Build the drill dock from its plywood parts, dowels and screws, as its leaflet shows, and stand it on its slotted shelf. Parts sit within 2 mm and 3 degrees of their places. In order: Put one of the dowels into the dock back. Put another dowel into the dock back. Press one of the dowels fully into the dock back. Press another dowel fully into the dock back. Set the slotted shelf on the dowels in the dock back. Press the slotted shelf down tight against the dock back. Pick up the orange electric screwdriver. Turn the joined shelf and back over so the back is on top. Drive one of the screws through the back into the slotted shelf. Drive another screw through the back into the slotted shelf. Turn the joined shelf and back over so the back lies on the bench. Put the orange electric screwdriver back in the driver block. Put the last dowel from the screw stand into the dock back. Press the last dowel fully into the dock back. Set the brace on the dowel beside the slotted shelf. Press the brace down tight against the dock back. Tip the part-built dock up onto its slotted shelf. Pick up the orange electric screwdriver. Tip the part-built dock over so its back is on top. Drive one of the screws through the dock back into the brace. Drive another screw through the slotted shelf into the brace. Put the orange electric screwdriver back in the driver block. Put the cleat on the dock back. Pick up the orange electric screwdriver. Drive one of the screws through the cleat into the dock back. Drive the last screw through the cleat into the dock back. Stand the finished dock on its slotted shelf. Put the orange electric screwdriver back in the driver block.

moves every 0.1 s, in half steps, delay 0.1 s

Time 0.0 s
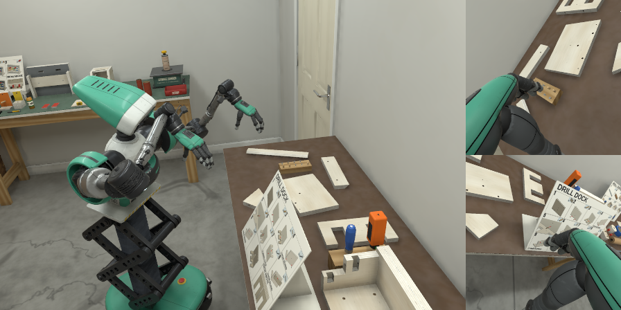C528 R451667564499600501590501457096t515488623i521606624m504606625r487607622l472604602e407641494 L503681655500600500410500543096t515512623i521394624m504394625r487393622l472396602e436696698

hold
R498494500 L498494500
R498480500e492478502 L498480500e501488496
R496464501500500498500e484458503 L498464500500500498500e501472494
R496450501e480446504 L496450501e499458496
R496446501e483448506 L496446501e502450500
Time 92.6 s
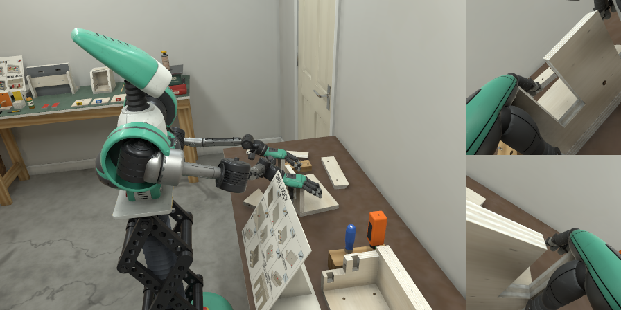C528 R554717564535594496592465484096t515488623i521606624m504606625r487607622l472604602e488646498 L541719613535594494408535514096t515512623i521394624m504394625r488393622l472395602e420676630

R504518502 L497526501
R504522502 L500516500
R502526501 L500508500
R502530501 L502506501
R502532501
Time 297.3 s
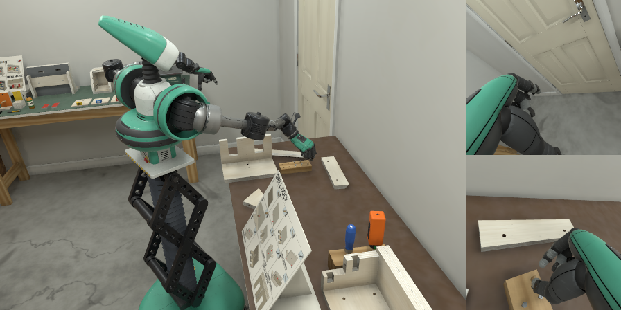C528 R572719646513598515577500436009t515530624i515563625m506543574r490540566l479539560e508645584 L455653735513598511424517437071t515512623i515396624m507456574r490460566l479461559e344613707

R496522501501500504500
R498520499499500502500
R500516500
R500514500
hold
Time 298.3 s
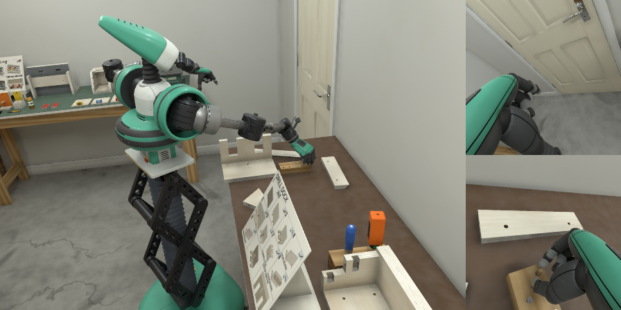C528 R571726646510598515576502435009t515530624i515563625m506543574r490540566l479539560e505647588 L455653735513598511424517437071t515512623i515396624m507456574r490460566l479461559e344613707

hold
hold
hold
hold
hold
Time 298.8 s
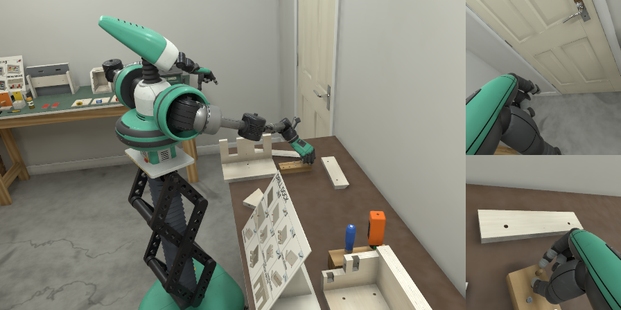C528 R571726646510598514576502435008t515530624i515563625m506543574r490540566l479539560e505648587 L455653735513598511424517437071t515512623i515396624m507456574r490460566l479461559e344613707

hold
hold
hold
Rt500499501
hold
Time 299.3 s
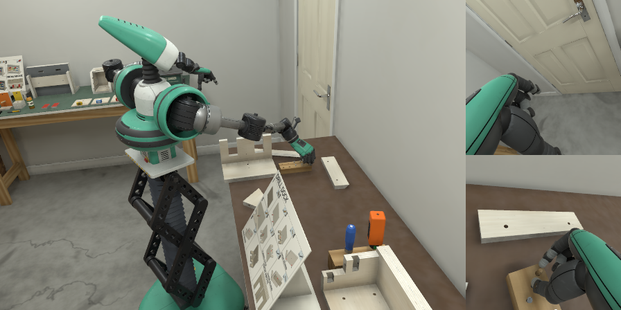C528 R571726646510598515576502435008t515530624i515563625m506543574r490540566l479539560e505648587 L455653735513598511424517437071t515512623i515396624m507456574r490460566l479461559e344613707

hold
Rt500499500
hold
hold
hold
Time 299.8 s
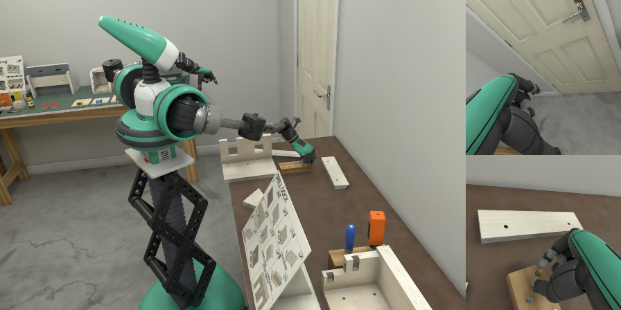C528 R571725646510598515576502435009t515530625i515563625m506543574r490540566l479539560e505647587 L455653735513598511424517437071t515512623i515396624m507456574r490460566l479461559e344613707

hold
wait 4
Rt500505500i500497501
hold
Rt500506500i501495500
Rt500506500i501493500
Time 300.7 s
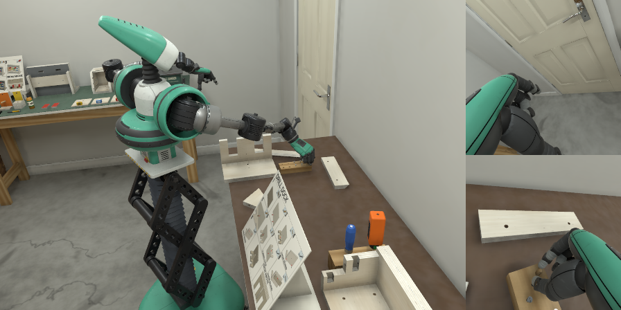C528 R571725647510598515576502435004t515533625i515561626m506543574r490540566l479539560e505647587 L455653735513598511424517437071t515512623i515396624m507456574r490460566l479461559e344612707

Rt500506500i501494500
Rt500506500i501494500
Rt500503499i501496499
Rt500507497i501492497m500500498r500500498l500501498
Ri501493497m500500497r500500497l500500497
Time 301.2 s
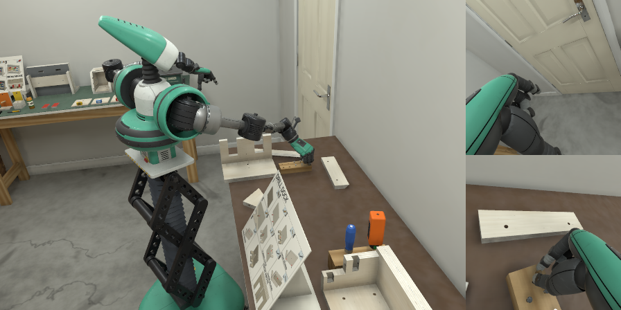C528 R571725647510598515576502435000t515537625i517556627m506543574r490540566l479539560e505647587 L455653735513598511424517437071t515512623i515396624m507456574r490460566l479461559e344612707

Rm500500497
Rm500500497r500500497l500500498
hold
Rm500500497r500501498l500501498
R500498500
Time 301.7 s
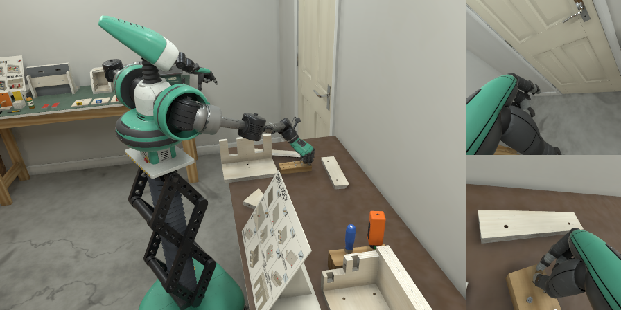C528 R571726646510598515576502435000t515537624i517556626m506544569r490540562l479539556e505648588 L455653735513598511424517437071t515512623i515396624m507456574r490460566l479461559e344613707

R500484500
R500466500t501506498r499501499
R494450500
R482444503500494500500
R451456511499484502500
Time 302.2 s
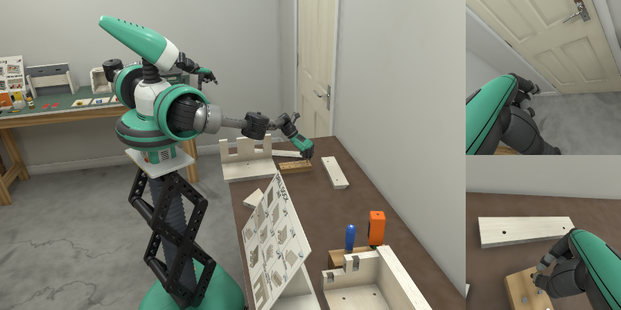C528 R570718647511598515577501436000t515537624i517556626m506544568r490542560l478540555e508645584 L455653735513598511424517437071t515512623i515396624m507456574r490460566l479461559e344613707

R418472517499474502500
R401480520500468500500
R397482521499468502500
R396482523499468502500
R398484523499468502500e502504484
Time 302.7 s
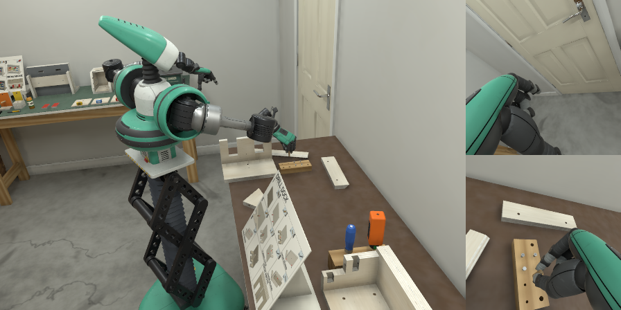C528 R547710651507598516590501457000t515537624i517556626m506544568r490542560l478540555e514642572 L455653735513598511424517437071t515512623i515396624m507456574r490460566l479461559e344613707

R397484525499468502500e499506487
R398484523499466502500
R398482523499466502500
R398482523499468502500
R400484524502468501500
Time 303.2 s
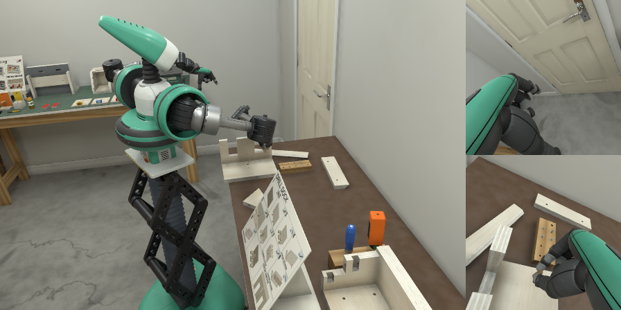C528 R519705657501598517599501487000t515537624i517556626m506544568r490542560l478540555e514643570 L455653735513598511424517437071t515512623i515396624m507456574r490460566l479461559e344612707

R405492521502470501500
R425518516499476502500e495496526
R451544511499484502500e493498525
R476556506499492502500
R491556502t502506499r500500499
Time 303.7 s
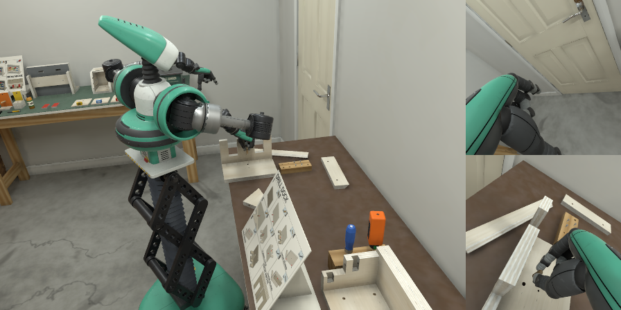C528 R499710662497598517600501508000t515537624i517556626m506544568r490542560l478540555e512643576 L455653735513598511424517437071t515512623i515396624m507456574r490460566l479461559e344612707

R498548499
R501536498e496506505
R501520498e500498506
hold
hold
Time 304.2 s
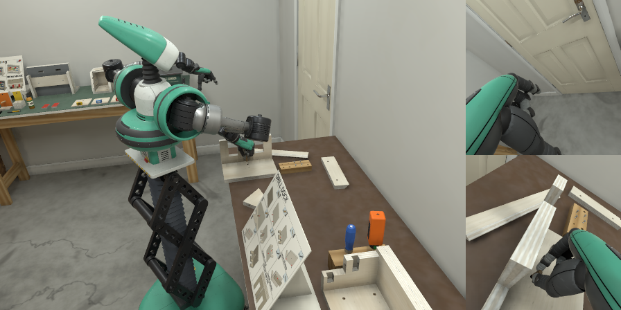C528 R499720662497598517600502508000t516537625i517556626m506544568r490541560l478540555e511646578 L455653735513598511424517437071t515512623i515396624m507456574r490460566l479461559e344613707

hold
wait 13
R502506501
R504512499498498501500
R504514499497498503500
R504512499
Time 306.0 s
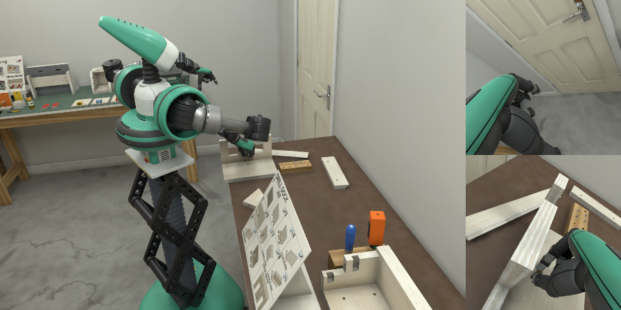C528 R499721662496599516600502509000t516537625i517556626m506544568r490541560l478540555e510646578 L455653735513598511424517437071t515512623i515396624m507456574r490460566l479461559e344613707

R502506499499500502500
hold
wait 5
R500500500
hold
hold
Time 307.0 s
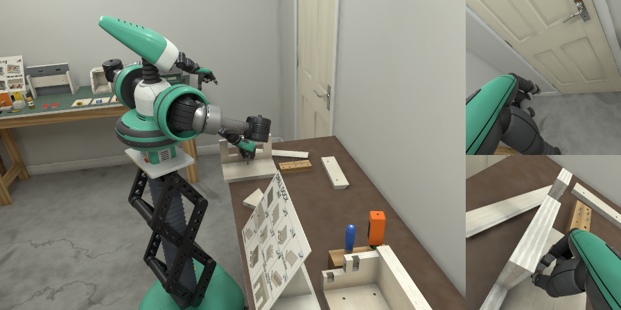C528 R500723662494599516599504509000t516537625i517556626m506544568r490541560l478540555e510646578 L455653735513598511424517437071t515512623i515396624m507456574r490460566l479461559e344613707

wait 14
R500504500501500498500
R499508502
R499508502
R500506500
hold
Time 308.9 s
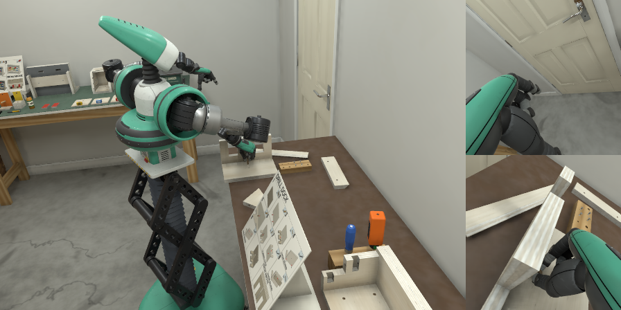C528 R500724662495599516600503509000t516537625i517556626m506544568r490541560l478540555e510647579 L455653735513598511424517437071t515512623i515396624m507456574r490460566l479461559e344613707

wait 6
Rt500504499i500497499
Rt500501500i500499500
Rt500499500i500501500
Rt500498500i500502500
Rt500498500i500502500
Rt500497500i500503500
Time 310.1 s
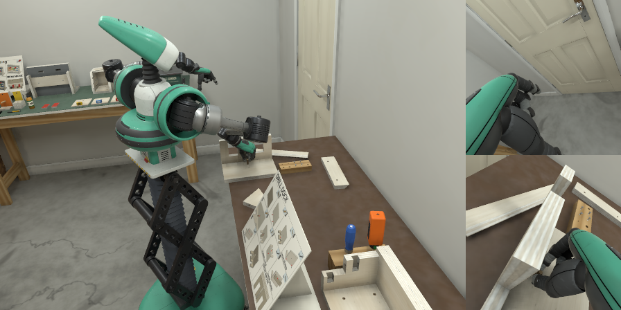C528 R500724662495599516600503509000t516535625i516557626m506544568r490541560l478540555e510647579 L455653735513598511424517437071t515512623i515396624m507456574r490460566l479461559e344613707

Rt500494500i499506500m500500502r500500502l500500502
R500500500t500496499
Rm500501503
Rm500500502r500500502l500500502
Rt499500500m500500502r500500502
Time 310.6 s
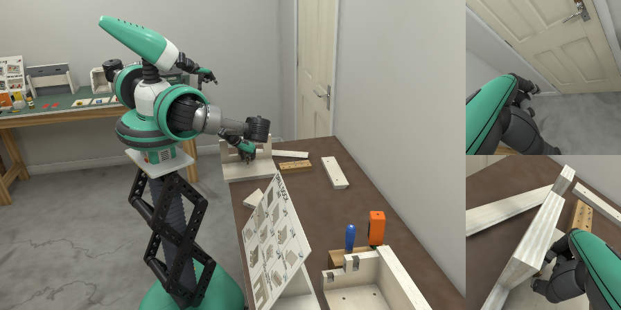C528 R500724662495599516600503509009t516530624i516563626m506544570r490541562l478540556e510647579 L455653735513598511424517437071t515512623i515396624m507456574r490460566l479461559e344613707

Rm500500502r500500502
Rm500500502r500500502l501500501
Rm500500502
Rr500499501
Rr500499501l500499501
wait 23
R500486500
R501474498
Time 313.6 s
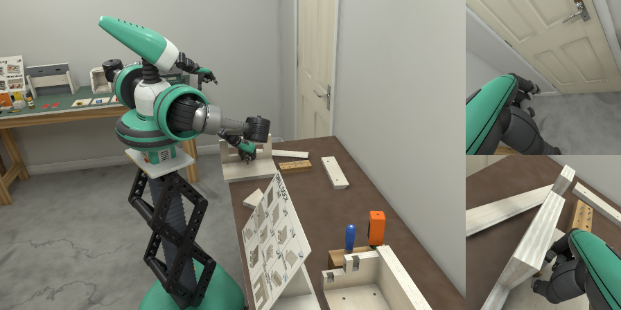C528 R500724662495599516600503509009t515530625i515563626m507544574r490540566l478539559e510647579 L455653735513598511424517437071t515512623i515396624m507456574r490460566l479461559e344613707

R502468484
R503466468
R504466457
R505470452
R503476459
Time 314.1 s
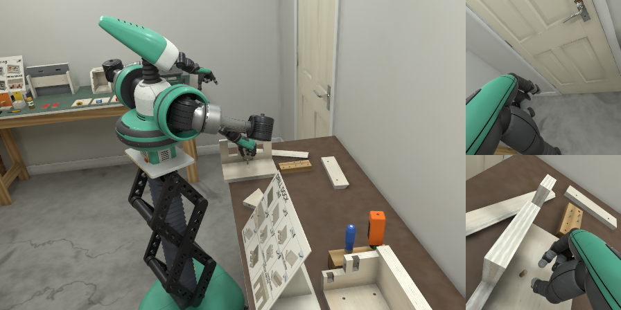C528 R501716656496599516600503509009t515530625i515563626m507544574r490540566l478539559e513643573 L455653735513598511424517437071t515512623i515396624m507456574r490460566l479461559e344613707

R502482471
R502490486498502499500
hold
hold
hold
